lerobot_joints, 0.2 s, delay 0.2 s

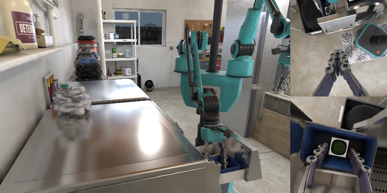R joints -27 82 138 6 73 -19, 681 185 889, 21 22 -95, 71 -71 -1, 58. L joints 31 20 135 15 86 -77, 467 367 1181, 18 -18 -97, -71 -71 0, 0. Torso joints 380. Camera 1401 271 1385, -83 -48 -28, -50 87 0
{"right_j1.pos": -27.2, "right_j2.pos": 81.6, "right_j3.pos": 138.2, "right_j4.pos": 5.9, "right_j5.pos": 72.8, "right_j6.pos": -18.5, "right_grip.pos": 50, "left_j1.pos": 31.2, "left_j2.pos": 19.7, "left_j3.pos": 134.8, "left_j4.pos": 14.7, "left_j5.pos": 86.3, "left_j6.pos": -76.8, "left_grip.pos": 0, "t1.pos": 380.0}

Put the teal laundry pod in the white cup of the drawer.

{"right_j1.pos": -26.8, "right_j2.pos": 73.8, "right_j3.pos": 138.8, "right_j4.pos": 6.0, "right_j5.pos": 72.9, "right_j6.pos": -19.0, "right_grip.pos": 50, "left_j1.pos": 31.2, "left_j2.pos": 19.7, "left_j3.pos": 134.8, "left_j4.pos": 14.7, "left_j5.pos": 86.3, "left_j6.pos": -76.8, "left_grip.pos": 0, "t1.pos": 380.0}
